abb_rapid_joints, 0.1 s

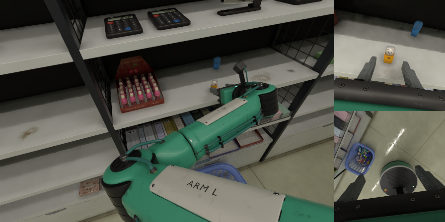R joints 90 9 -72 79 -93 108 -110, 613 29 1049, 0 0 -100, 0 -100 0, 110. L joints 3 60 -17 115 -6 -77 -98, 566 558 848, 64 64 -42, 70 -71 0, 56. Torso joints 580. Camera 29 471 1234, 61 39 -69, 48 -88 -7
T_ROB_R: MoveAbsJ [90.1,9.3,-71.9,79.4,-93.4,107.8,-110.5], vmax, fine, tool0;
T_ROB_R: g_MoveTo 110.0;
T_ROB_L: MoveAbsJ [2.9,60.2,-16.7,115.3,-6.2,-76.9,-98.2], vmax, fine, tool0;
T_ROB_L: g_MoveTo 55.9;
Set_torso [580.2];

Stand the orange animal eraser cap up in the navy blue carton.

T_ROB_L: MoveAbsJ [5.7,59.5,-17.6,109.6,-5.6,-72.5,-99.3], vmax, fine, tool0;
